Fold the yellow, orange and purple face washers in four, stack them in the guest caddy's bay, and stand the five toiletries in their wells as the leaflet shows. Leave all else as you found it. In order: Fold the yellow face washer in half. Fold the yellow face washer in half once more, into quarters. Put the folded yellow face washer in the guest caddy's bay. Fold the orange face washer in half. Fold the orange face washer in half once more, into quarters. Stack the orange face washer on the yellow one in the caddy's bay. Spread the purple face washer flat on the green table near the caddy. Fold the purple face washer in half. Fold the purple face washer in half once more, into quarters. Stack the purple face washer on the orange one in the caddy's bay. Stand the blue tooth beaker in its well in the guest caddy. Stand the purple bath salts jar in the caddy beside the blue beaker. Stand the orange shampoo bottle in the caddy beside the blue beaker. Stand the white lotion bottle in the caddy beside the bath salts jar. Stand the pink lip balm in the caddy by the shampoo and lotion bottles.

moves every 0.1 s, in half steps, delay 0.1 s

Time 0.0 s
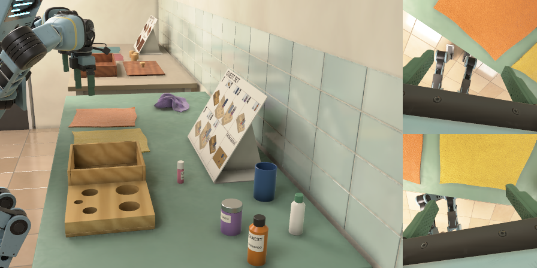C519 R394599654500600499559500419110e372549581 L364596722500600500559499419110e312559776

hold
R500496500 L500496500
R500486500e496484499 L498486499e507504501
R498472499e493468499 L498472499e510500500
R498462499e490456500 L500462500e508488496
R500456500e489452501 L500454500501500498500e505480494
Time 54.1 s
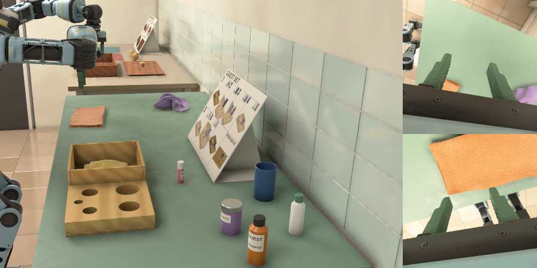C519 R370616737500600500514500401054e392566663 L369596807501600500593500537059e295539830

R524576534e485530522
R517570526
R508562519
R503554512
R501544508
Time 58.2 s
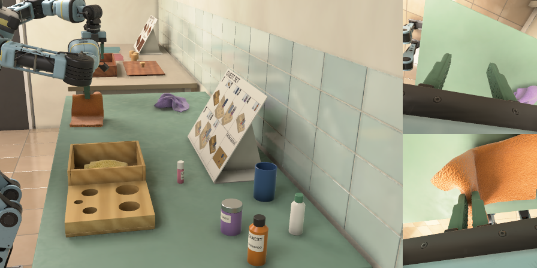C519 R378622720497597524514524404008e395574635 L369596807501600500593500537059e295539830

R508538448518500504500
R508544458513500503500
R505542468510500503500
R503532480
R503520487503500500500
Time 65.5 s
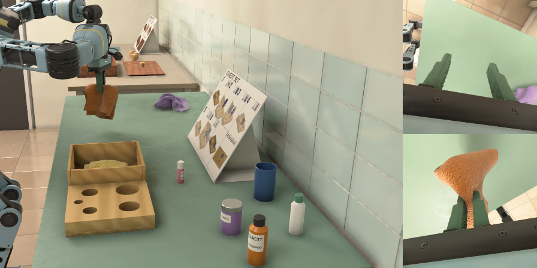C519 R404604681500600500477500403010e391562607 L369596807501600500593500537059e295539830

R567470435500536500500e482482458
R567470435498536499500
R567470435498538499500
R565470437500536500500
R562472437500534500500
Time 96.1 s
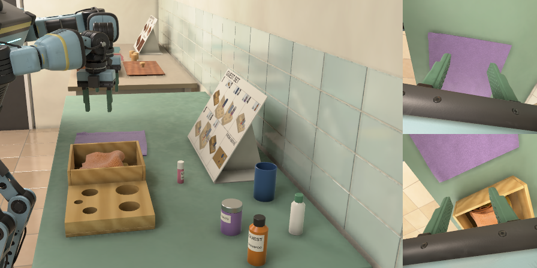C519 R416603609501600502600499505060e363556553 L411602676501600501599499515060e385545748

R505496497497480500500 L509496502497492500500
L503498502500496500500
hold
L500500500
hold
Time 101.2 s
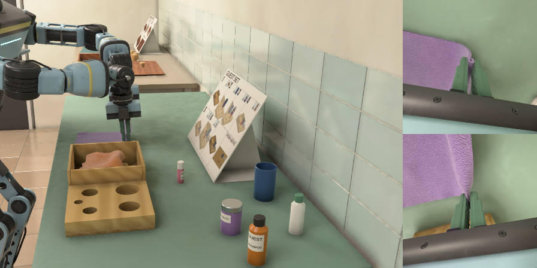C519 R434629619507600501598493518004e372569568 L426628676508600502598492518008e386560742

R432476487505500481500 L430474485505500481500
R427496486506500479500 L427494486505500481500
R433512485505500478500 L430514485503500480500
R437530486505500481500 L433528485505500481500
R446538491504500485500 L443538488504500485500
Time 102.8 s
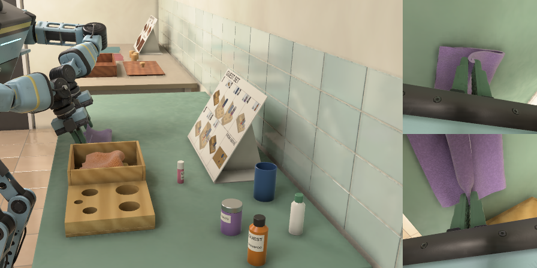C519 R402637613537593507591462517004e347574541 L393636669538592507591461517008e387560736

R497500500
R494498501500500500522 L496500499500500500522
R491498498 L491498498
R490492497501500498508 L487490497500500500507
R485482496 L484480498
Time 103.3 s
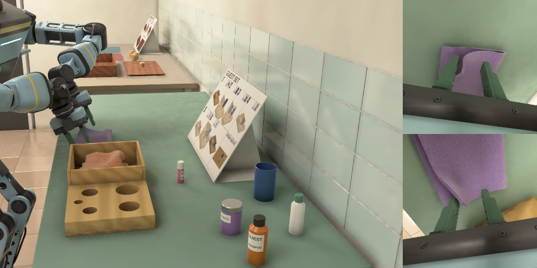C519 R400637613537593507591462517040e347574541 L392636669538592507591461517040e387560736

R487464497500502500505 L486462499
R491444498500506503500 L490438503
R498434499502512504506e509466502 L500418510
R509434502503520505500 L510408516
R515442510505528507509 L519412528500500503503
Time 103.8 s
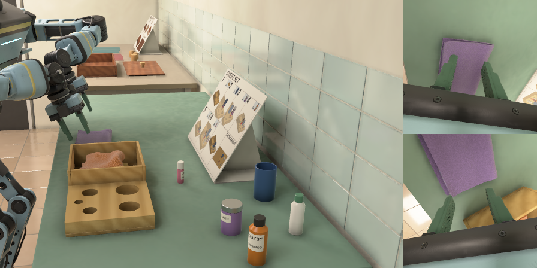C519 R398624612537593505592463510051e346569539 L390620670538592507591461517040e387552738

R512454517504534508500 L525428543501502506500
R505466529505540509509 L528448561501504508503
R493478541507546511500 L532468579498506512500e473480589
R487486548508550512509 L534480589499508514503
R485490552508552512500 L534484593499508514500
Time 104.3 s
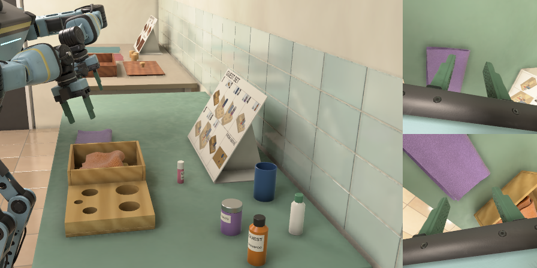C519 R400614620529596499592472473076e356565547 L397605686531595505594468514049e382542756

R485492552507554513509e546498554 L534486593499508514503
R483492550507554513500 L534486593499508517500
R482490552508552512509 L534486593499508517503
R482490552508552512500 L534486593499508514500
R483490553508552512509e528502548 L534486593499510514503
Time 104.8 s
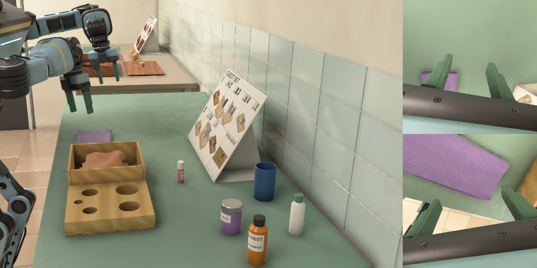C519 R395611634516599495569485429096e368566561 L407601711517599502598483506055e371544780

R483490553508552512500e526480544 L534486596500510516500
R485490552508552512505e523478541 L534486593500508516500
R483490550508550512500e519492541 L532486589499506514500
R486492543507542511500 L527488572498506512500
R492494529505530507500 L519492551499506507500
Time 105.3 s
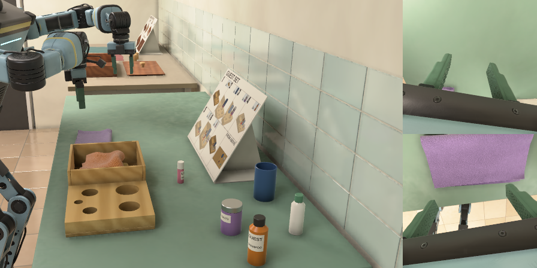C519 R391608648503600498529497404110e375564573 L416597736503600500600497499058e362545791

R495498516503516505500 L509496527501502506503
L503498510
R500500500
L500500500
hold
hold
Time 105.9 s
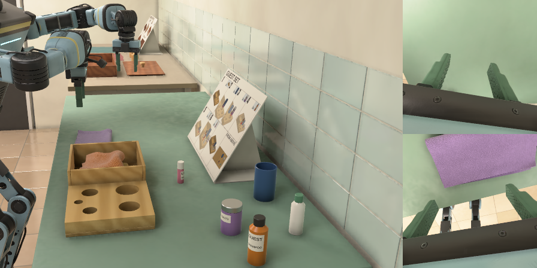C519 R390608651499600500519500402110e376564577 L418596741499600500600501497061e361545792

hold
R504512508500500500473
R508528516500502500460
R513548528500502500460
R521564537501502498460
R522574543501502498470
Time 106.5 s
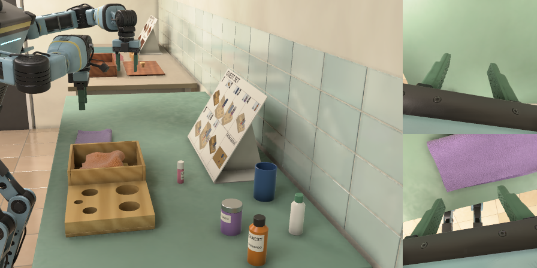C519 R392614655499600500518500402078e377568580 L418596741500600500600500497061e361545792

R521576542
R514570531
R507562521e499524520
R503554512
R501546508
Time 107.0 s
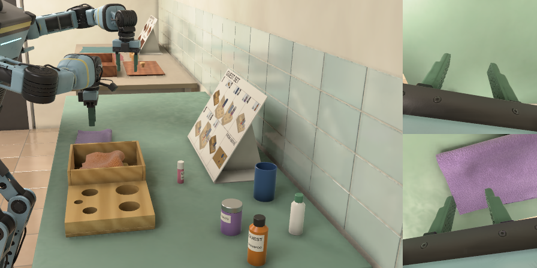C519 R397633664500600500517500401048e378577589 L418596742500600500600500497061e361546792

R501534506
R499522504
R499510502
R500502500
hold
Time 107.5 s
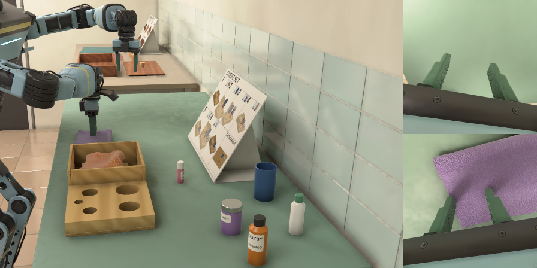C519 R396641666500600500517500402048e377581591 L418596741500600500600500497061e361546793

hold
R500502500
R500506500
R500510500
R500512500
R500512497500500500490
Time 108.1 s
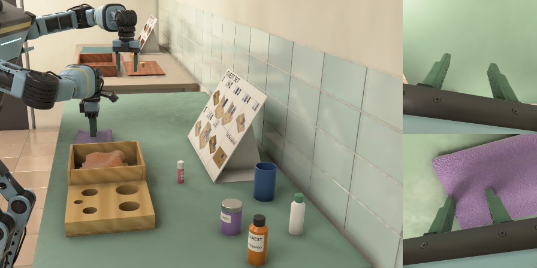C519 R397642666500600500517500401048e377582591 L418596741500600500600500497061e361546793

R502508494
R502506491500500500490
R502506488500500500490
R503506487499500502490
R503506487497500500490
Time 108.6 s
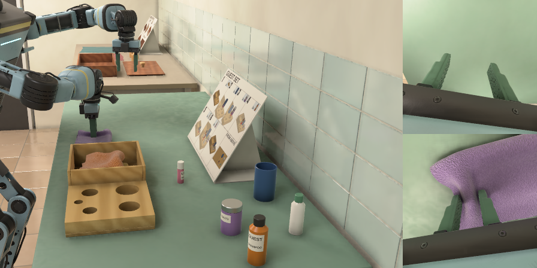C519 R397643664500600500517500402024e377582589 L418596742500600500600500497061e361546793

R502506488498500499490
R500506490500500500491
R501506493500500500493
R501506493499500502494
R501506493499500502495
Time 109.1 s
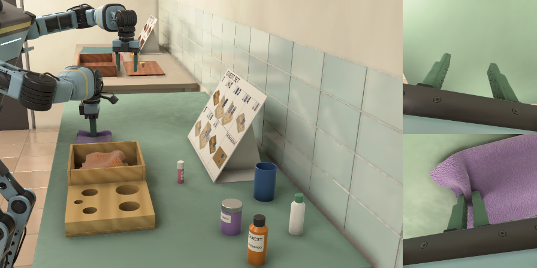C519 R397643662501600500517500402009e376582588 L418596741500600500600500497061e361546793

R499506494500500500495
hold
hold
hold
R501492493
R503480487500502503500
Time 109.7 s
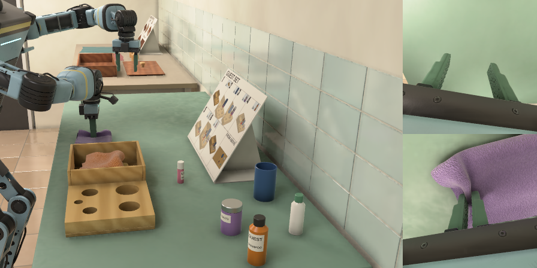C519 R397643662501600501518501402008e376582587 L418596742500600500600500497061e361546793

R502458481503502502500
R504438475506500502500
R506428467509500502500
R508432458512500504500
R511444445518500506500
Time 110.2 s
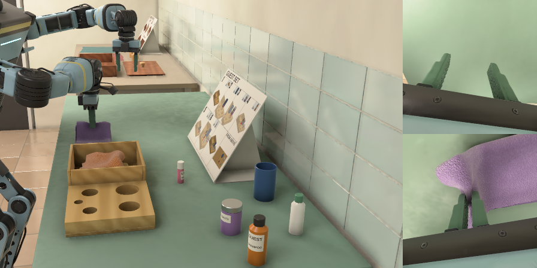C519 R398630656499600505517505402008e375577579 L418596742500600500600500497061e361546792

R514460434523500506500e463486417
R513484429526498505500
R513506429526498505500
R511528437522500505500
R511538447518502504500
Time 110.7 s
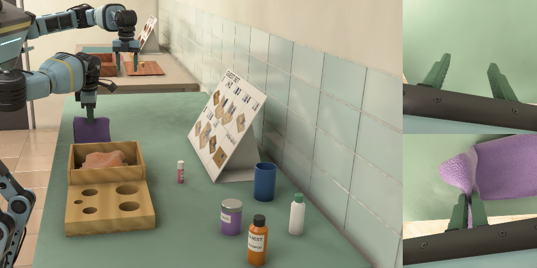C519 R401622638494596526517526405008e364575558 L418596741500600500600500497061e361545793

R508544458513500503500
R508542468510500500500
R505532478506500499500
R503520487503500500500
R502510494502500501500
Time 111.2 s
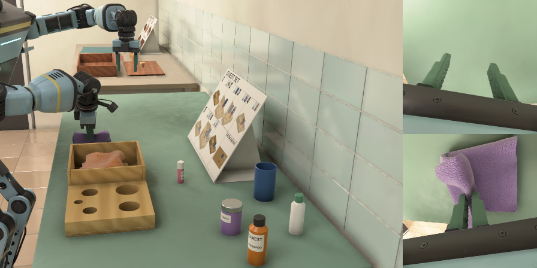C519 R403633627493593537516537409008e355581550 L418596741500600500600500497061e361545793

hold
hold
hold
hold
R500500497500500500510
R501498496500500500527
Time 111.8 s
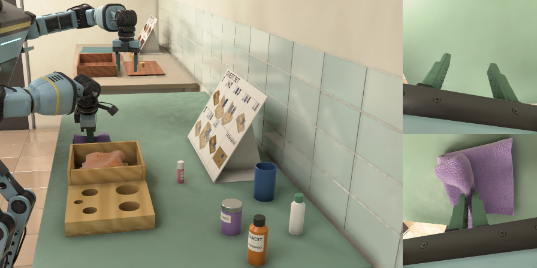C519 R403634627493593537516538409008e355581550 L418596741500600500600500497061e361545792

R501498493
R502498491500500500513
R502494488
R502484488
R502466488
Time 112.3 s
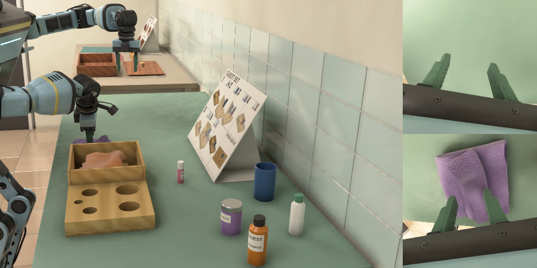C519 R404633624493593537516538409042e354581549 L418596741500600500600500497061e361545792

R497452490494500498500e503470492
R488452503482500496500
R475460519471498495540
R467476532461498492540
R465486534458500492540
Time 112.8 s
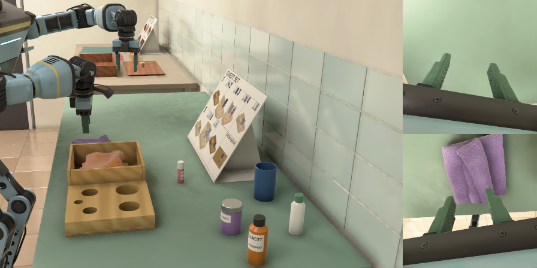C519 R400622625496598522517522404056e357574550 L418596741500600500600500497061e361545792

R473492527467500494537
R484496518481498495500
R492498507491498498500
hold
R500500500
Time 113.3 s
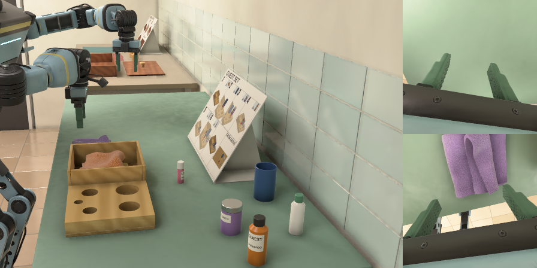C519 R395620631500600500519500402101e366571559 L418596741500600500600500497061e361545792

hold
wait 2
R508504496496500499495
R518508494490500497490
R533514490482500496500
R544520486475502496500
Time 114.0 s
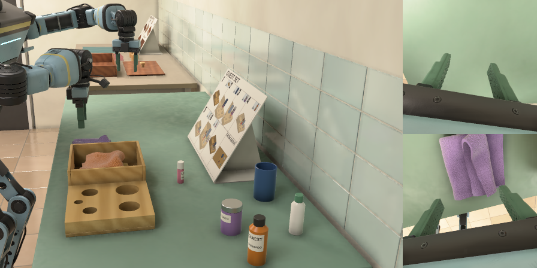C519 R397621630501600497519497402091e367571561 L418596741500600500600500497061e361545792

R549522483472502493500
R549524483472500493500
R537526486478500495500
R523530490487500497497e511502521
R511534493494500498500
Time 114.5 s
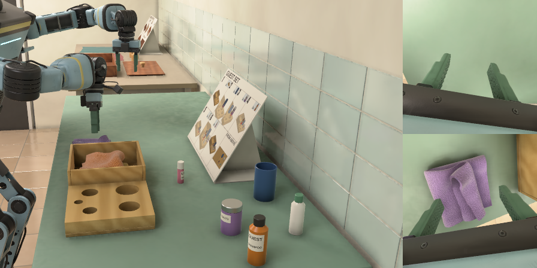C519 R409627626505596474517473405091e373571571 L418596742500600500600500497061e361545792

R505532497
R501524498
R500516497
hold
R500502500
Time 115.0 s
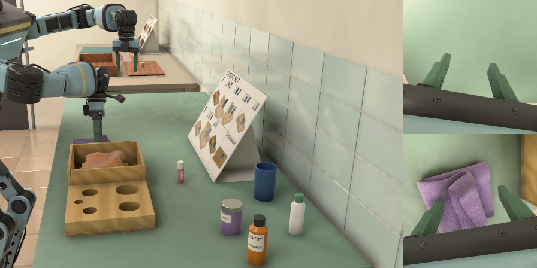C519 R410635624505596471517470406088e373573572 L418596741500600500600500497061e361546793

hold
hold
hold
hold
hold
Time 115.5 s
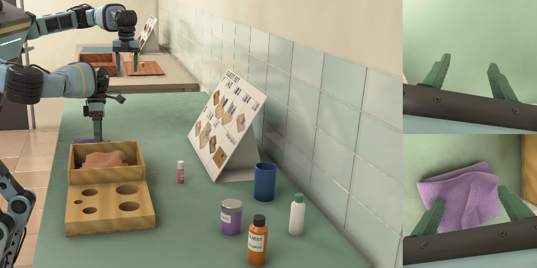C519 R410635624506596471517471406088e373573572 L418596741500600500600500497061e361546793

hold
hold
hold
hold
hold
R493496509509498502479
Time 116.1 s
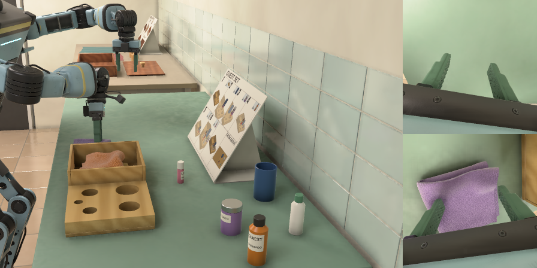C519 R410635624506596471517471406088e373573572 L418596741500600500600500497061e361546793

R483492522519496505475
R472492532531496506500
R466494540537494509500
R473510534529494508500
R483526525518498504500
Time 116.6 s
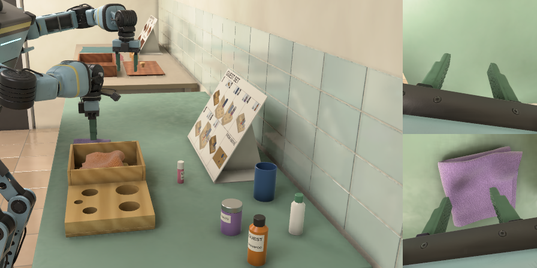C519 R404633632501600495522494403063e370575567 L418596741500600500600500497061e361546793

R492528514509500502500
R498522506
hold
R500504500
hold
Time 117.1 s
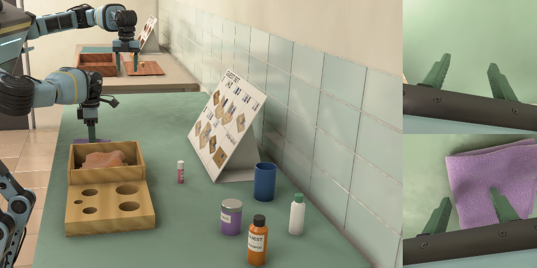C519 R403639635500600500522500403063e368580566 L418596741500600500600500497061e361546793

hold
R500504500
R500508500
R500510500
R500512500
R501510498500500500487
R502506491
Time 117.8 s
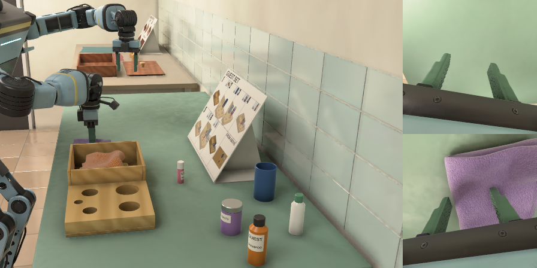C519 R403641635500600500522500403063e368581566 L418596741500600500600500497061e361546793

R503502487500500500474
R503502487
R502504488500500500490
R502506488500500500490
R502504488500500500490
